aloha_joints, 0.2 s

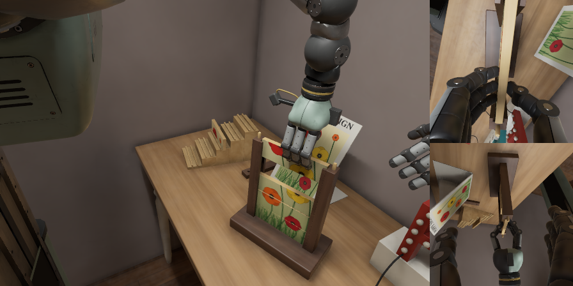R joints 104 13 -142 53 -33 75 -63, 627 -114 1130, -38 48 -79, -78 -62 0, 126, tips 0 -75 145, 23 74 147, 0 74 147, -23 74 147. L joints 100 10 -116 94 -66 9 24, 505 28 1046, -1 2 -100, 86 52 0, 7, tips 0 14 145, 23 -11 148, 0 -11 147, -23 -11 147. Torso joints 906. Base. Camera 173 -411 1399, 24 82 -53, 96 -28 0
[1.753, 0.173, -2.027, 1.637, -1.159, 0.157, 0.425, 0.06, 0.000, 0.014, 0.145, 0.023, -0.011, 0.148, 0.000, -0.011, 0.147, -0.023, -0.011, 0.147, 1.814, 0.226, -2.486, 0.932, -0.577, 1.318, -1.092, 1.00, 0.000, -0.075, 0.145, 0.023, 0.074, 0.147, 0.000, 0.074, 0.147, -0.023, 0.074, 0.147, 0.906, 0.000, 0.000, 0.000]

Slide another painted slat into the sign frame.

[1.742, 0.172, -2.033, 1.630, -1.152, 0.150, 0.419, 0.00, 0.000, 0.001, 0.140, 0.023, -0.001, 0.144, 0.000, -0.005, 0.144, -0.023, -0.002, 0.143, 1.813, 0.225, -2.487, 0.931, -0.577, 1.319, -1.092, 1.00, 0.000, -0.075, 0.145, 0.023, 0.074, 0.147, 0.000, 0.074, 0.147, -0.023, 0.074, 0.147, 0.906, 0.000, 0.000, 0.000]
